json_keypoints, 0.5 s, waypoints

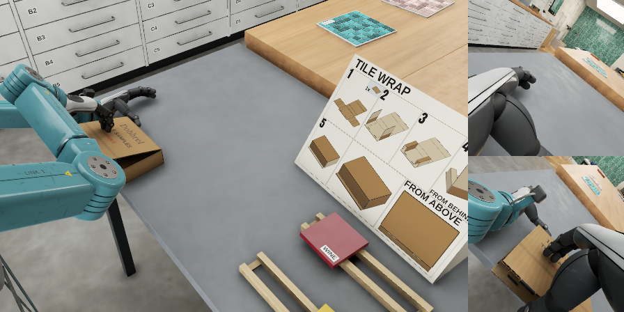R 445 69 92, 0 0 -100, 100 -4 0, 81, tips 15 -2 124, 21 94 126, 4 95 126. L 661 109 31, 57 -78 -27, -79 -60 8, 96, tips 15 36 106, 21 -130 107, 4 -130 108. Base. Camera 83 -748 775, 54 50 -68, 68 -73 0
{"right": {"points": [444.5, 69.1, 212.1, 394.0, 71.1, 92.0, 495.4, 67.3, 92.2], "thumb": [15.0, -1.8, 124.4], "index": [21.4, 94.2, 125.8], "middle": [4.3, 95.1, 125.5]}, "left": {"points": [593.2, 202.8, 62.9, 615.1, 74.3, 35.0, 707.2, 144.2, 26.3], "thumb": [15.0, 36.4, 105.9], "index": [21.1, -129.9, 106.8], "middle": [4.3, -130.5, 108.1]}, "base": [0.0, 0.0, 0.000]}

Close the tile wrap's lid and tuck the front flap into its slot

{"right": {"points": [447.8, 72.7, 175.0, 414.6, 77.6, 48.9, 514.8, 62.6, 63.5], "thumb": [15.1, -1.8, 124.3], "index": [21.4, 95.3, 125.6], "middle": [4.3, 96.1, 125.5]}, "left": {"points": [593.6, 202.5, 62.9, 615.4, 74.0, 35.1, 707.6, 143.9, 26.3], "thumb": [14.7, 36.4, 106.2], "index": [21.0, -130.1, 107.7]}, "base": [0.1, -0.2, 0.000]}
